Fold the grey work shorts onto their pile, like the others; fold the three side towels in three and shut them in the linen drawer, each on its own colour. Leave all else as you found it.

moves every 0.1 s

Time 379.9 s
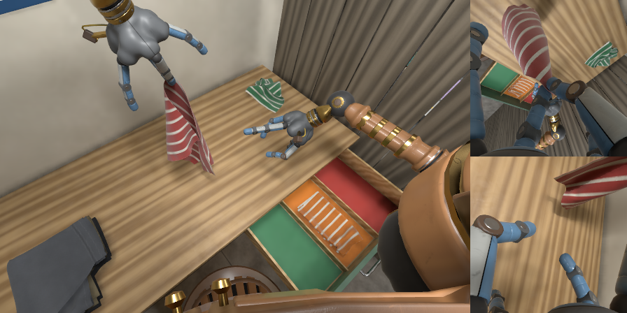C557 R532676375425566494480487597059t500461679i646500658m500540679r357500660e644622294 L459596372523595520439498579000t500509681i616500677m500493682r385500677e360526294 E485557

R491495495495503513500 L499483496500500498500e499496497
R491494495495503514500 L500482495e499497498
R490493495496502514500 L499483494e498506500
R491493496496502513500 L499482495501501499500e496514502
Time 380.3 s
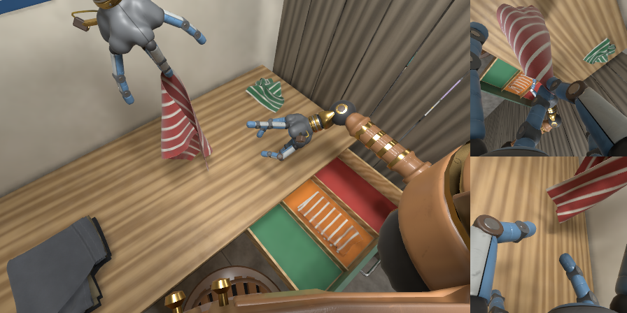C557 R528673373413548493487490599059t500461679i646500658m500540679r357500660e640632287 L459589370525595520439499580000t500509681i616500677m500493682r385500677e359525292 E485557

R491494495495503513500 L499481496e497509502
R492494495495503513500 L499482496500500499500
R492494495496503514500 L501482495
R492494495496503514500 L501482495500500499500
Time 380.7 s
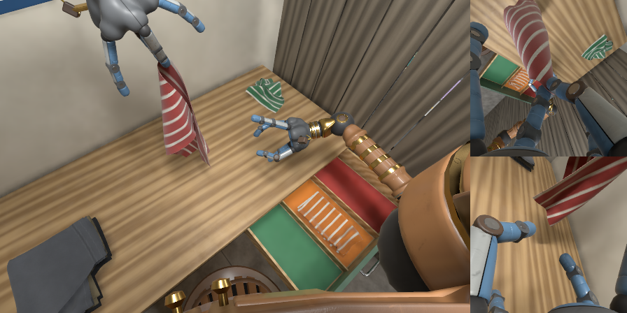C557 R524670372404528495493495600059t500461679i646500658m500540679r357500660e633642280 L459581369526594520440500580000t500509681i616500677m500493682r385500677e358527291 E485557

R491493495496502513500 L500483495e500495497
R492494496496502510500 L499486495500500499500e500495497
R494496496497501507500 L499490496500500499500e500497498
R497498497499500504500 L499494498
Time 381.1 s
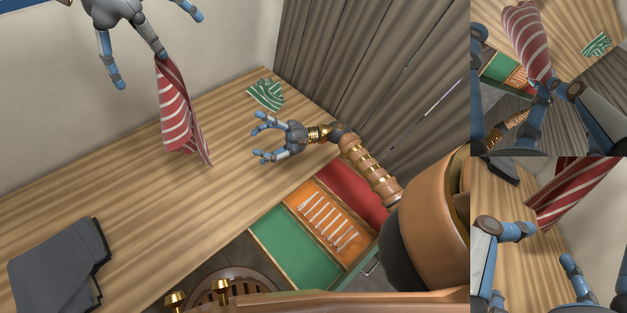C557 R521668371401515496496500600059t500461679i646500658m500540679r357500660e627649275 L459575368528594521440500580000t500509681i616500677m500493682r385500677e358524290 E485557

hold
hold
hold
hold
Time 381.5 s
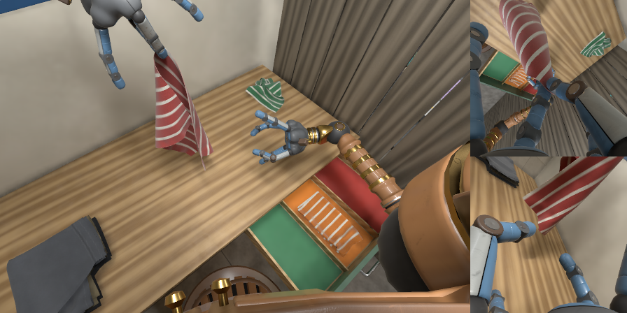C557 R521668371401514496496500600059t500461679i646500658m500540679r357500660e626649275 L459575368528594521440500580000t500509681i616500677m500493682r385500677e358524290 E485557

hold
L498499497
R499499498
hold
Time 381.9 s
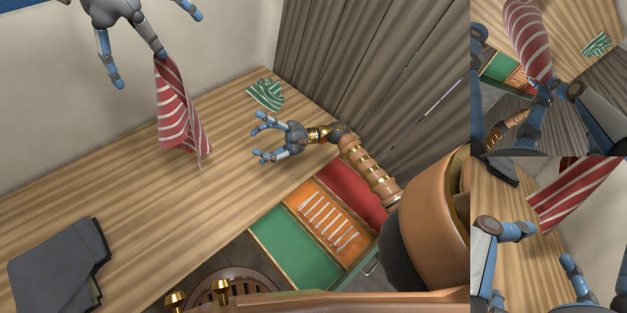C557 R521668370401514496496500600059t500461679i646500658m500540679r357500660e626649275 L459575368528594521440500580000t500509681i616500677m500493682r385500677e358524290 E485557

hold
hold
hold
hold
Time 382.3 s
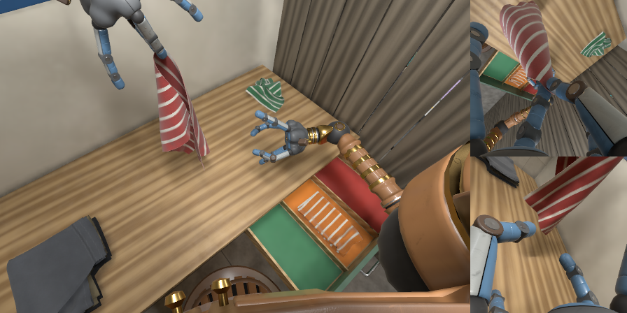C557 R521668370401514496496500600059t500461679i646500658m500540679r357500660e626649275 L459575368528594521440500580000t500509681i616500677m500493682r385500677e358524290 E485557

hold
hold
hold
hold
